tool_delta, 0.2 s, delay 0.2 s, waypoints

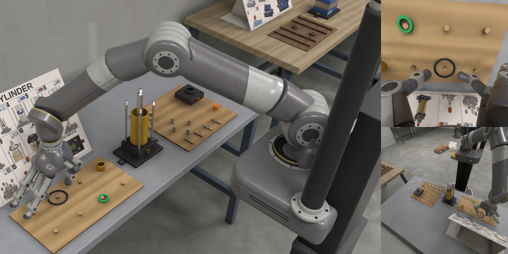R -299 1061 1009, 1 100 0, -63 1 -78, 58, tips 0 -42 167, 30 124 157, 0 40 169, -30 124 157. Base. Camera 1101, 6 62 79, 100 -10 0

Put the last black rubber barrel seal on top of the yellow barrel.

R500500507499499500489t500505501i500497503m500490497r500498502 B500500500
